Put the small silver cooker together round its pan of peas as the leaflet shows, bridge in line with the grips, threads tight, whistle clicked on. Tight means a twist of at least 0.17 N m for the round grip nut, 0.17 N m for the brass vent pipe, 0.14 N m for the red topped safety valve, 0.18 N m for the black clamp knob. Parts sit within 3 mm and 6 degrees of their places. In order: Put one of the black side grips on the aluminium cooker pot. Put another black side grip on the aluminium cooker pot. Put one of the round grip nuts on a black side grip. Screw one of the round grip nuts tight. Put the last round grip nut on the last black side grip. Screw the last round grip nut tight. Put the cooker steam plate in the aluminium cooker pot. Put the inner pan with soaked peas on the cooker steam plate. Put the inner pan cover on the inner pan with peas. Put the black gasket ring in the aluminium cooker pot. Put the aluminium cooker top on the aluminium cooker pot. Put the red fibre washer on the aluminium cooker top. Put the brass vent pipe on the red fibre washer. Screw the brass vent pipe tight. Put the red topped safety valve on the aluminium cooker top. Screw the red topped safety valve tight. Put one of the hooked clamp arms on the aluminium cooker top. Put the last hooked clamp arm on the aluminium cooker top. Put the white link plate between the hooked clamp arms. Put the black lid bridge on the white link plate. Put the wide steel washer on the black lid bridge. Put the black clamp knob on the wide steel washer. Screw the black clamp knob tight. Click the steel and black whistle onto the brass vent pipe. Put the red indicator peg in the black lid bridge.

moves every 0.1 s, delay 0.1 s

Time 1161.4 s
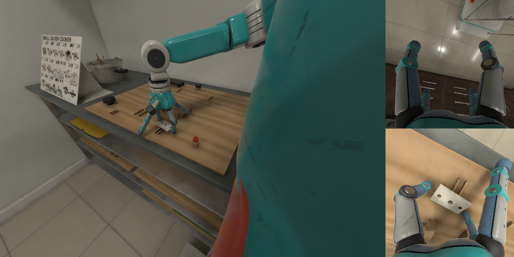C538 R476568342500600499438501579084t500451623i593500611m500548623r404500609e545498357 L414536192500600499587501550126t500573623i573500623m500427623r427500623e406467121 E440538

hold
hold
hold
hold
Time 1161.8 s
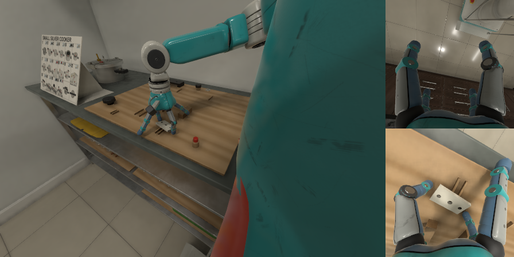C538 R476568342500600499438501579084t500451623i593500611m500548623r404500609e545498357 L414536192500600499587501550126t500573623i573500623m500427623r427500623e406467121 E440538

hold
Rm500501501
hold
Ri503500497m500500501
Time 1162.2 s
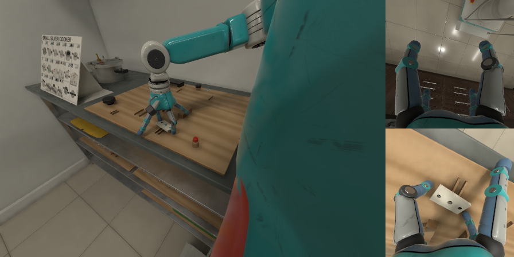C538 R476568342500600499438501579084t500451623i593500611m500548623r404500609e545498357 L414536192500600499587501550126t500573623i573500623m500427623r427500623e406467121 E440538

Rt500504500m500495500
R500498500
Rt500505500
Rt500505500m500495500
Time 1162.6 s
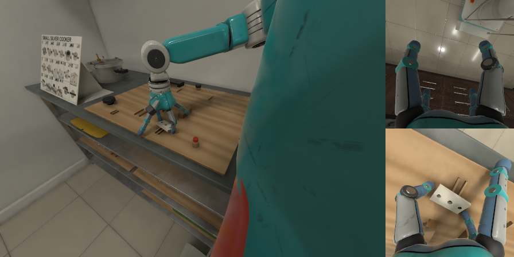C538 R476568342500600499438501579077t500455623i593500612m500545623r404500609e545498357 L414536192500600499587501550126t500573623i573500623m500427623r427500623e406467121 E440538

R500498499t500505500m500495500
Rt500505500m500495500
Rt500505500m500495500
Rt500502500m500495500
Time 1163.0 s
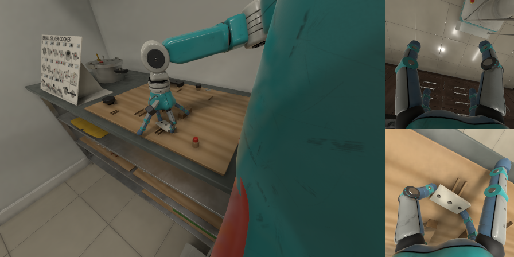C538 R476568342500600499438501579068t500460623i593500612m500541623r404500609e545498357 L414536192500600499587501550126t500573623i573500623m500427623r427500623e406467121 E440538

Rt500503499i503500497m500495499r500500501
Rt500506499i501500500m500490498r503500503
Ri498500502r505500504
Rt500507499i497500503r507500506
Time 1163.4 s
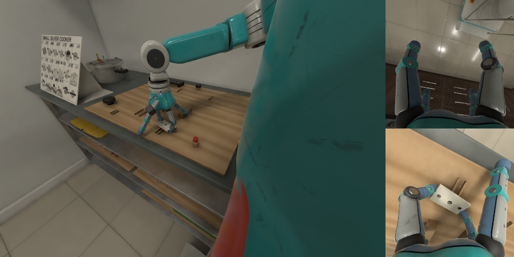C538 R476568342500600499438501579065t500461623i593500612m500539623r405500610e545498357 L414536192500600499587501550126t500573623i573500623m500427623r427500623e406467121 E440538

Ri496500503r505500504
Ri496500503r503500502
hold
hold
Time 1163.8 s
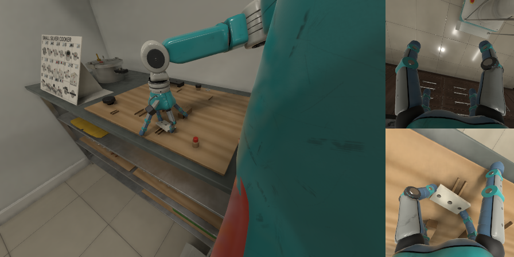C538 R476568342500600499438501579065t500461623i587500616m500539623r412500616e545498357 L414536192500600499587501550126t500573623i573500623m500427623r427500623e406467121 E440538

Rr503500502
Ri501500500r504500503
R500498500
hold
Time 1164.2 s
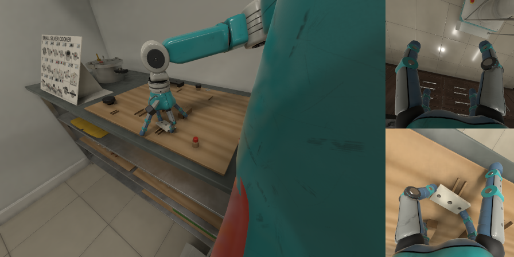C538 R476568342501600499438501579065t500461623i586500617m500539623r414500617e545498357 L414536192500600499587501550126t500573623i573500623m500427623r427500623e406467121 E440538

Ri499500500r499500499
Ri498500501
Ri497500502
Ri496500502
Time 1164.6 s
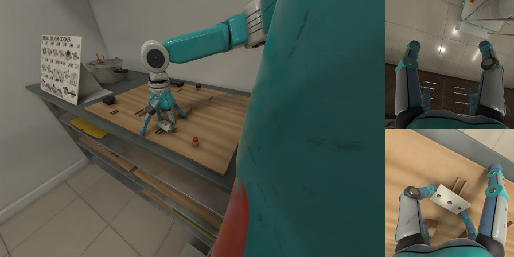C538 R476568342501600499438501579065t500461623i585500617m500539623r414500617e545498357 L414536192500600499587501550126t500573623i573500623m500427623r427500623e406467121 E440538

hold
hold
Ri497500501
hold
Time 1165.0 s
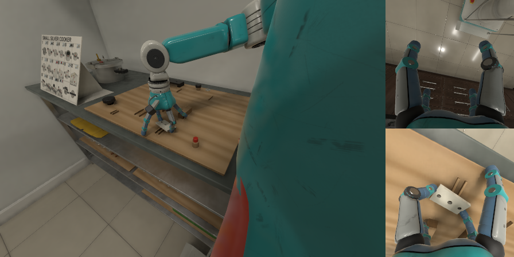C538 R476568342501600499438501579065t500461623i581500619m500539623r414500617e545498357 L414536192500600499587501550126t500573623i573500623m500427623r427500623e406467121 E440538

hold
R500498499
R500497499
R500496499
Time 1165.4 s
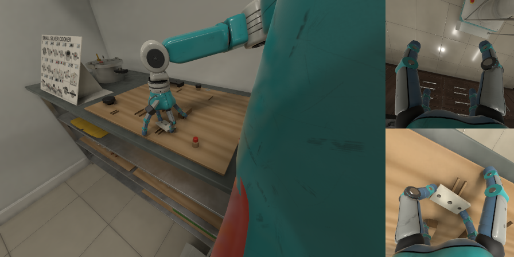C538 R476568342501600499438501579065t500461623i579500620m500539623r415500617e545498357 L414536192500600499587501550126t500573623i573500623m500427623r427500623e406467121 E440538

R499495499
R498495498
R498495497
R498495496
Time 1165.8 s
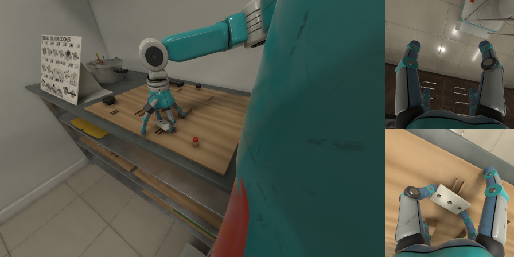C538 R475566342500600499438501579065t500461623i579500620m500539623r415500618e544497357 L414536192500600499587501550126t500573623i573500623m500427623r427500623e406467121 E440538

R497497496
R496498496
R497498496
R498498495
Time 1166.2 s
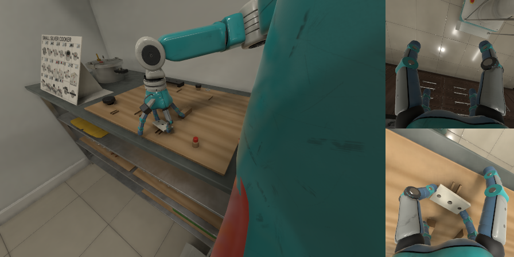C538 R474566340500600499438501579065t500461623i579500620m500539623r416500618e543498357 L414536192500600499587501550126t500573623i573500623m500427623r427500623e406467121 E440538

R498498494
R498498494
R498498495
R499498496
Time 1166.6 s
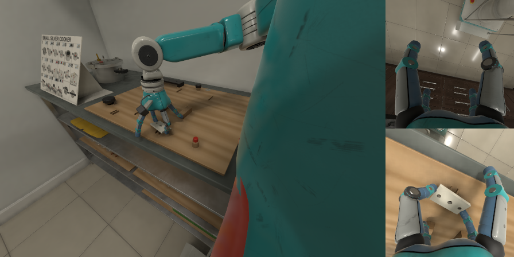C538 R472565338500600498438501579065t500461623i579500620m500539623r416500618e541499356 L414536192500600499587501550126t500573623i573500623m500427623r427500623e406467121 E440538

hold
R500498499
hold
hold
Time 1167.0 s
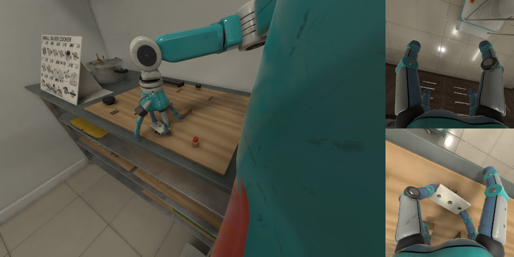C538 R472565337500600499438501579065t500461623i579500620m500539623r416500618e541499356 L414536192500600499587501550126t500573623i573500623m500427623r427500623e406467121 E440538

hold
R501499500
R501500500
R501500500
R501500499
